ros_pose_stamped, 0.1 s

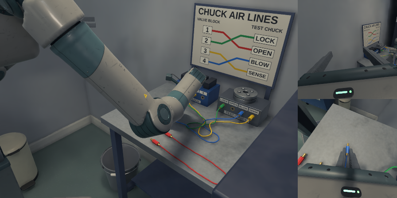R 547 -204 19, -16 53 -83, 96 28 0, 14. L 589 321 365, 84 -54 -7, -54 -84 -2, 128. Base. Camera -135 -795 629, 62 61 -50, 69 -72 -2
right_pose: {position: {x: 0.5469, y: -0.2038, z: 0.0188}, orientation: {x: -0.575, y: -0.765, z: -0.173, w: 0.233}}
right_gripper: {position: 0.0138}
left_pose: {position: {x: 0.5893, y: 0.3210, z: 0.3650}, orientation: {x: 0.700, y: -0.212, z: 0.656, w: 0.186}}
left_gripper: {position: 0.1280}
base: {forward: 0.0000, left: 0.0000, turn_left: 0.000}

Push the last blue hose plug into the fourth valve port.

right_pose: {position: {x: 0.5496, y: -0.2049, z: 0.0379}, orientation: {x: -0.585, y: -0.757, z: -0.176, w: 0.231}}
right_gripper: {position: 0.0000}
left_pose: {position: {x: 0.5892, y: 0.3211, z: 0.3650}, orientation: {x: 0.700, y: -0.212, z: 0.656, w: 0.186}}
base: {forward: 0.0001, left: -0.0001, turn_left: 0.000}
